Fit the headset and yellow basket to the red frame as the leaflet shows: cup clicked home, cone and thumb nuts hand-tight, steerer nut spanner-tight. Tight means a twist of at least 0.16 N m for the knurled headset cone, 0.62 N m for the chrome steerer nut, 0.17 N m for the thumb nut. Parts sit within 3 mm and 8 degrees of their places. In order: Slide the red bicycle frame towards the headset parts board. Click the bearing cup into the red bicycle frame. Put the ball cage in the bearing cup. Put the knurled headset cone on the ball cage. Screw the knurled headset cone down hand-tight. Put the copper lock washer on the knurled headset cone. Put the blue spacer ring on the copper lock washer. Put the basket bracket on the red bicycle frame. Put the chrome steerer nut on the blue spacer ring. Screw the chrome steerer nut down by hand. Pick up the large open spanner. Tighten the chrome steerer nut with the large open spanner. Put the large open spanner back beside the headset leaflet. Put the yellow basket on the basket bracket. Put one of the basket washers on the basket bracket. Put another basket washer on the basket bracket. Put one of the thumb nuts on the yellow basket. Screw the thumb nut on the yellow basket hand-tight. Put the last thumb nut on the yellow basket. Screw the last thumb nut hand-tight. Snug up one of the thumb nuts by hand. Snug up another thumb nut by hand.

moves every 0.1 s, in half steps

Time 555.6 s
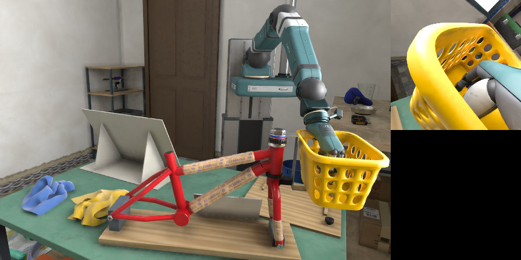C515 R583572423500600500505500400016t512525625i519566626m507545570e575465520

Rt485506500i513494500
Rt490508500i510493500
Rt498510499i502491499
Rt506512498i495488497
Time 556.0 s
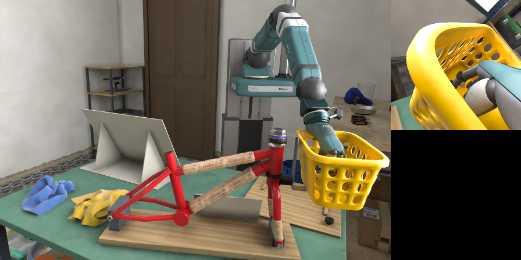C515 R583572423500600500505500400003t501533625i530558625m507545570e575465520

Rt510513498i493486496
Rt511508499i494491497
Rt511508499
Rt511508498
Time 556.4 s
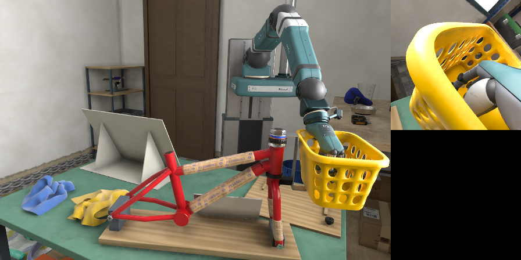C515 R583572423500600500505500400004t504532625i526557626m507545570e575465520

Rt512509498i495491496
Rt512510497i494491496
Rt513511497
Rt512512496i495490495
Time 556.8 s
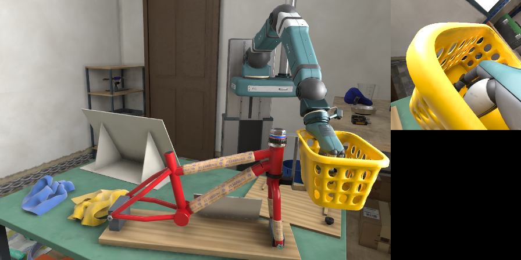C515 R583572422500600500505500400008t509529625i521560626m507545570e575465520

Rt511513496i496489495
Rt510514496
Rt504500500i497501500
Rt503497500i499504500
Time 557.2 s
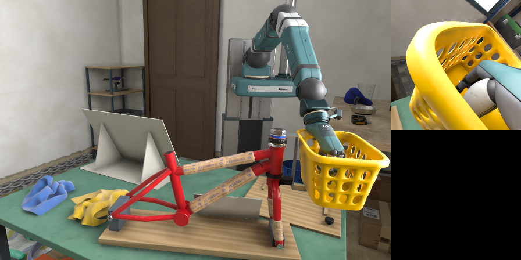C515 R583572423500600500505500400011t514527625i516563626m507545570e575465520

Rt501496500i500504500
Rt497497500i504503500
Rt490501500i509500500
Rt486505500i513496500
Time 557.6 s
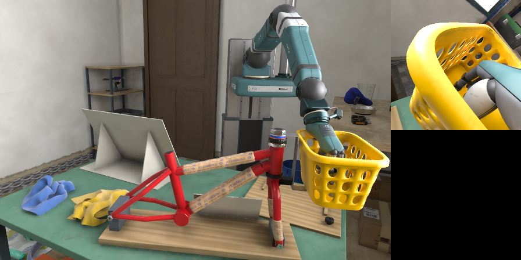C515 R583572423500600500505500400015t509525625i522566626m507545570e575465520

Rt487507500i512493500
Rt495508499i506492499
Rt504511499i498489498
Rt510513498i493487496
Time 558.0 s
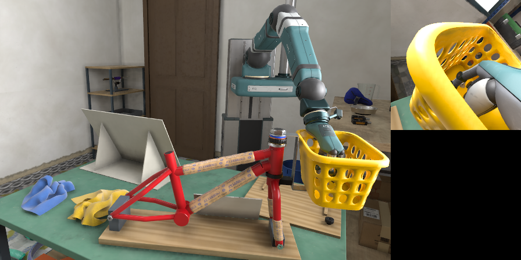C515 R583572423500600500505500400002t502533624i529556625m507545570e575465520

Rt511509499
Rt511508499i494491497
hold
Rt511509498i494491496
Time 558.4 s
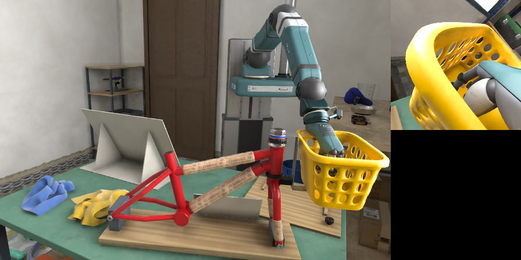C515 R583572423500600500505500400004t504532625i526557626m507545570e575465520

Rt512510497i494491496
Ri494491496
Rt513512497i495490496
Rt512513496i496489496
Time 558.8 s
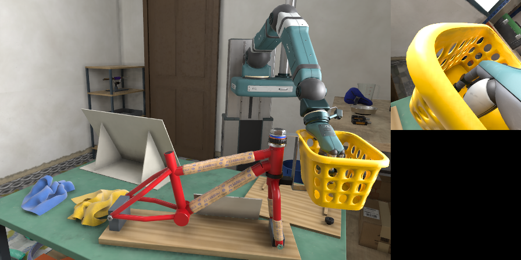C515 R583572422500600500505500400009t509529625i520561626m507545570e575465520

Ri497488496
Rt505500499i496501499
Rt503498499i497503499
Rt502497500i499505500
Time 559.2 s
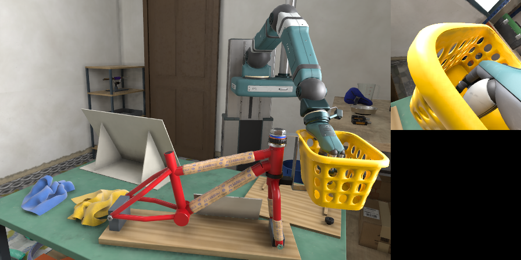C515 R583572423500600500505500400013t515526624i515564625m507545570e575465520

Rt499497500i502503500
Rt493499500i508501500
R500500500t487503500i512497500
Rt486507500i513494500
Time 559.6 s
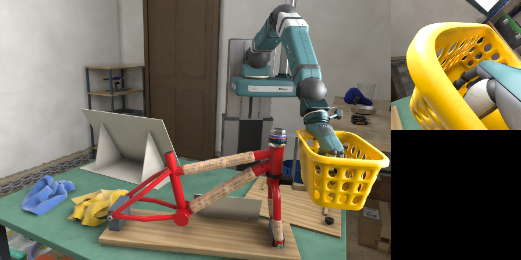C515 R583572423500600500505500400015t509525624i522566625m507545570e575465520

Rt491508500i508493500
Rt500510500i501490499
Rt508513499i495487497
Rt510513498i493487496
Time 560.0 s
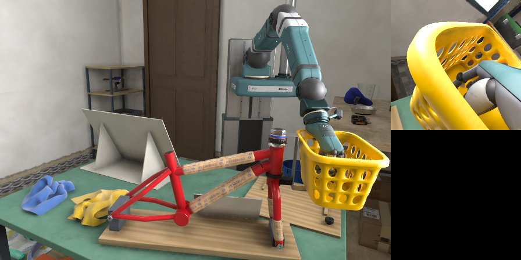C515 R583572423500600500505500400002t502533625i529556625m507545570e575465520

Rt511509499i494491497
hold
Rt511508498i494492496
Rt512510497i494491496
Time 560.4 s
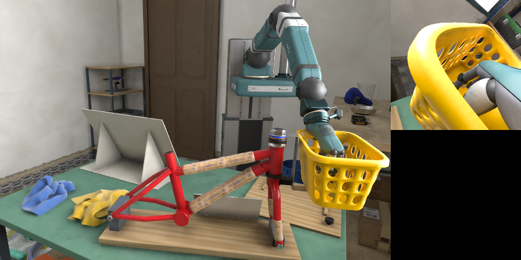C515 R583572423500600500505500400005t505531625i525558626m507545570e575465520

Rt512511496i494491495
Rt512512496i495490496
Rt511513496i495489496
hold
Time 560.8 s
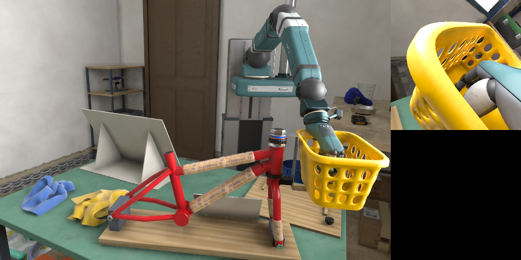C515 R583572422500600500505500400010t513528625i519561626m507545570e575465520

Rt508515496
Rt502499499i498502499
Rt500496499i498505499
Ri500505500
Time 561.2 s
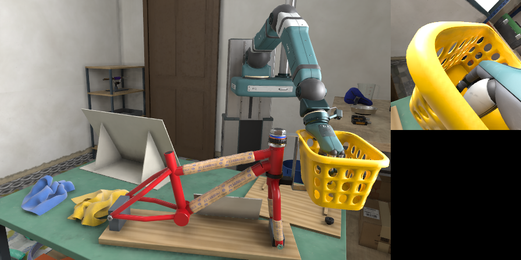C515 R583573422500600500505500400014t515526624i516564625m507545570e575465520

Rt495498500i505503500
Rt489502500i510499500
Rt485506500i513495500
Rt488508500i510493500
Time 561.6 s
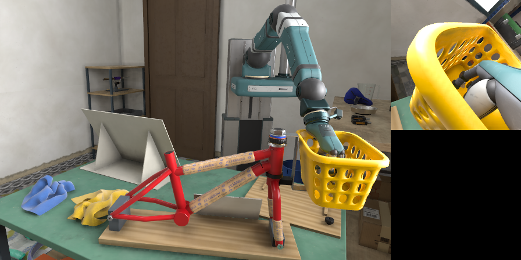C515 R583572423500600500505500400012t503528624i527564626m507545570e575465520

Rt497509500i504492500
Rt506511499i497489498
Rt510513498i493486496
Rt511509499i494490497
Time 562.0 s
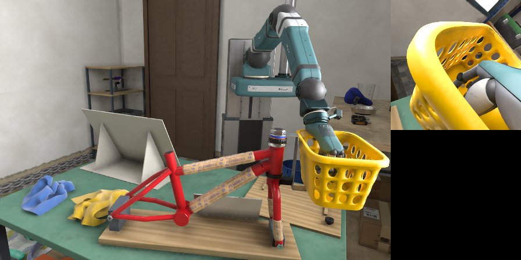C515 R583572423500600500505500400001t502534624i528556625m507545570e575465520

Rt511508499i495492497
Ri495492497
Rt512509498i495492496
Rt512510497i495491496
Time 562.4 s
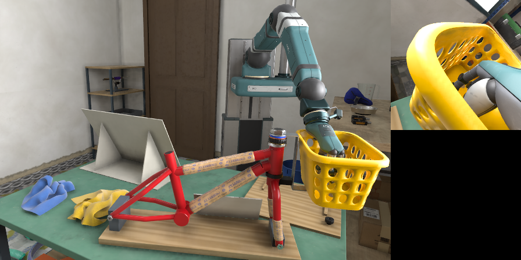C515 R583572423500600500505500400005t506531625i524558626m507545570e575465520

Rt512511497i494491496
Rt512512496
Rt511513496i495489496
hold
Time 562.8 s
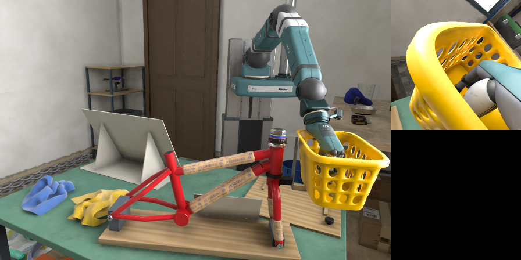C515 R583572422500600500505500400009t513529625i517561626m507545570e575465520

Rt504500500i497501500
Rt502497500i499504500
Rt501496500i500505500
Rt498497499i503504499
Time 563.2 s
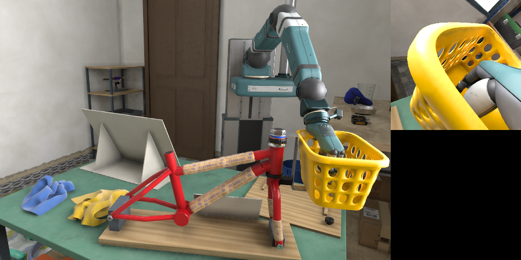C515 R583572423500600500505500400014t515526625i516565626m507545570e575465520

Rt491500500i508501500
Rt487504500i513496500
Rt487507500i513493500
Rt493508499i507492499
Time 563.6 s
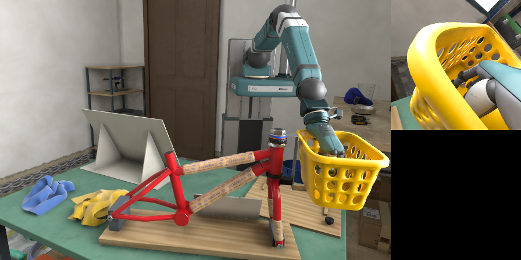C515 R583572423500600500505500400009t502529625i530561626m507545570e575465520

Rt502510499i499490498
Rt508513499i493488497
Rt510513498i493488496
Rt511508499i495492497
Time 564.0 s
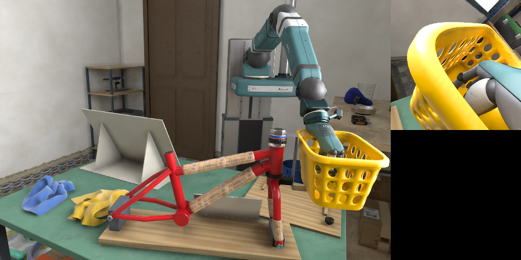C515 R583572423500600500505500400001t503534624i527556625m507545570e575465520

hold
Rt512508498i495492496
Rt512509497i494492496
Rt512510497
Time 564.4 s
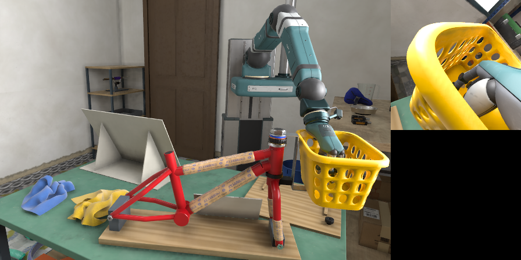C515 R583572423500600500505500400006t506531624i524559625m507545570e575465520

Rt512511497i494490496
Rt511512496
Rt511513496i496489496
hold
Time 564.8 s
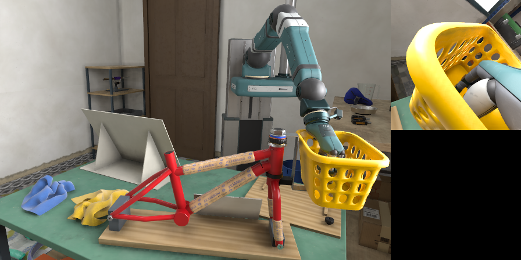C515 R583572422500600500505500400010t513528624i517561625m507545570e575465520

Rt504498500i498503500
Rt502496500i499505500
Rt499496500i501505500
Rt494498500i506502500
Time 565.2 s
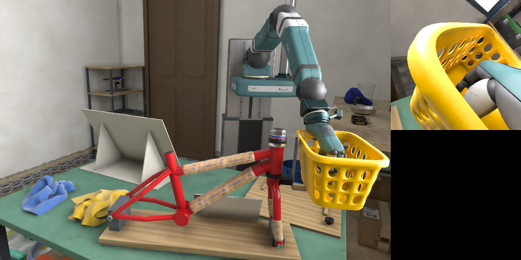C515 R583572423500600500505500400015t516525625i516565625m507545570e575465520

Rt488502500i511498500
Rt486506500i513494500
Rt490508500i510493500
Rt498510499i502491499
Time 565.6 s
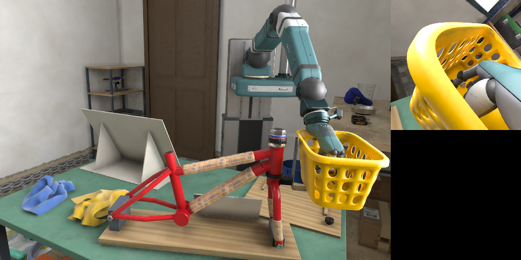C515 R583572423500600500505500400007t501530625i530560626m507545570e575465520

Rt506512499i495488497
Rt510513498i493487496
Rt511509499i494491497
Rt511508499
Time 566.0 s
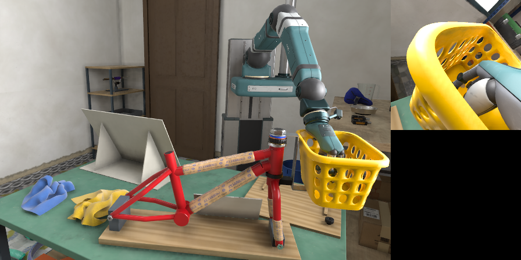C515 R583572423500600500505500400002t503533625i527557625m507545570e575465520

Rt511508498
Rt512509498i495491496
Rt512510497i494491496
Rt513511497i494491496
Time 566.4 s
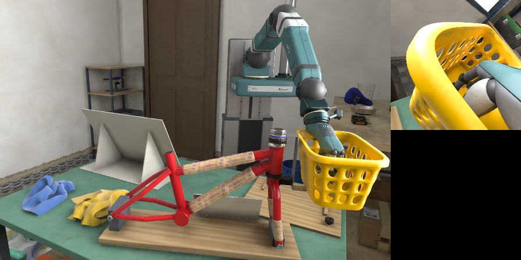C515 R583572422500600500505500400006t506531625i524559626m507545570e575465520

Rt512512496i494490495
Rt511513496i496489496
Rt510514496
Rt504500500i498501500
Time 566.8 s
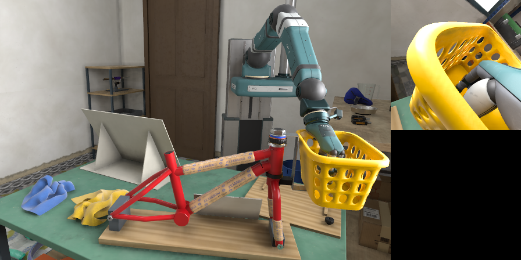C515 R583572423500600500505500400010t514528625i517562626m507545570e575465520

Rt503497500i499504500
Rt501496499i499504499
Rt496497499i503503499
Rt490500500i509500500
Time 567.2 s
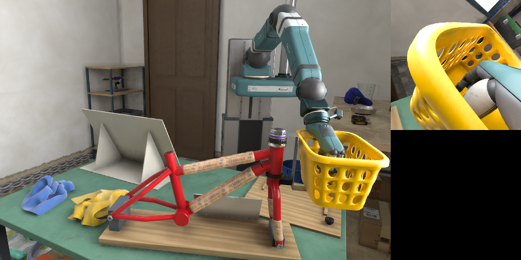C515 R583572423500600500505500400016t514525624i517566625m507545570e575465520

Rt486505500i513496500
Rt487507500i512493500
Rt495509500i506492500
Rt503511499i498489498
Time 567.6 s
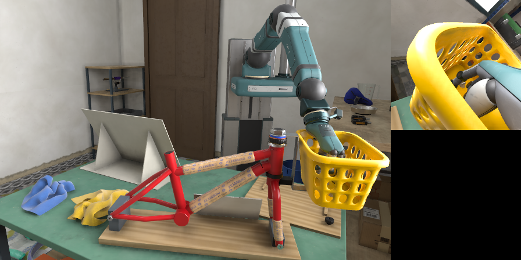C515 R583572423500600500505500400005t501532624i530559625m507545570e575465520

Rt509513499i493487497
Rt512509499
hold
Rt511509498i495491496
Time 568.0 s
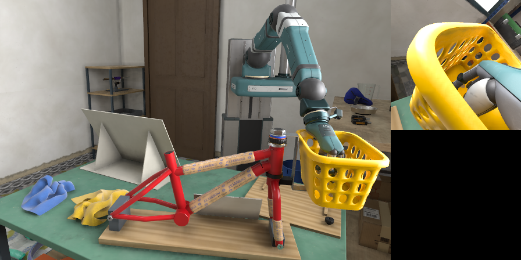C515 R583572423500600500505500400003t504532625i527557626m507545570e575465520

Rt511509498i494491496
Rt512510497i494491495
Rt513511497i494491496
Ri495490496
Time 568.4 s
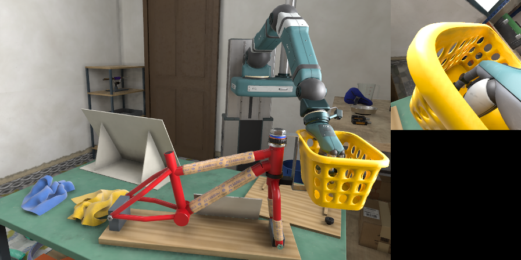C515 R583572422500600500505500400008t508530625i522560626m507545570e575465520

Rt512513496i495489496
hold
Rt505501499i496501499
Rt502498500i498503500
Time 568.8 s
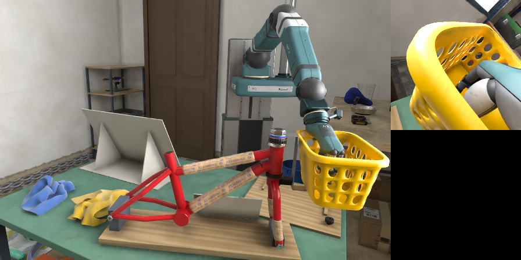C515 R583572423500600500505500400012t515527625i516563626m507545570e575465520

R500500500t501496500i499505500
Rt499497500i502503500
Rt493500500i507501500
Rt487504500i512497500
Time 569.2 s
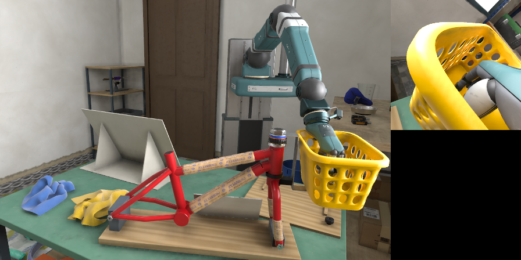C515 R583572422500600500505500400016t511525625i520566626m507545570e575465520

Rt486507500i513494500
Rt491508499i508493499
Rt500510499i501490498
Rt508512499i495488497
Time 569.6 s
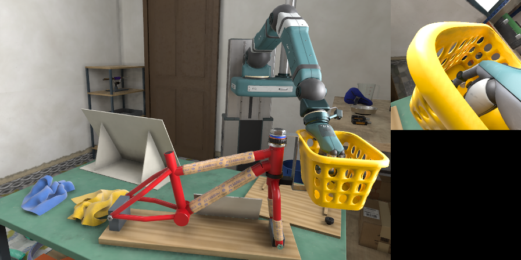C515 R583573423500600500505500400003t501533624i529557625m507545570e575465520

Rt511513498i493487496
Rt512509499i495491497
Ri495492497
Rt512508499i495492497
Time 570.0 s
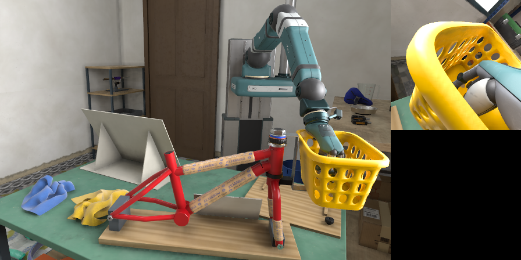C515 R583572423500600500505500400003t504532625i527557625m507545570e575465520

Rt512509497i494492496
Rt512510497i494491496
Rt512512496i494491496
Rt511513496i495490496
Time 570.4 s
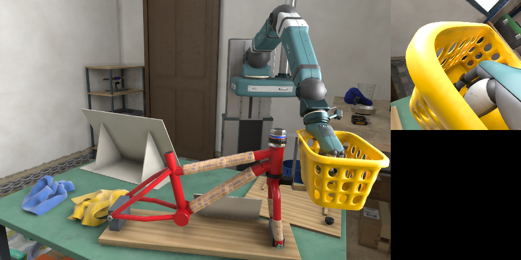C515 R583572422500600500505500400008t510529625i520560625m507545570e575465520

Rt510514496i496489496
Rt509514496
Rt503499500i498502500
Rt501496499i499505500
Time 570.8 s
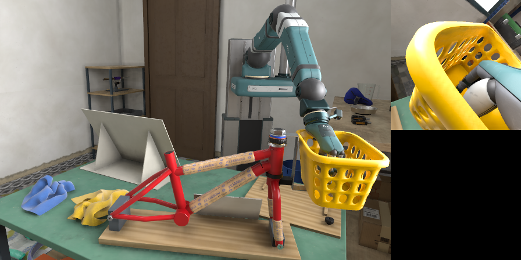C515 R583573422500600500505500400011t515528625i516562626m507545570e575465520

Ri501505500
Rt495498500i505503500
Rt489501500i510499500
Rt486505500i513495500
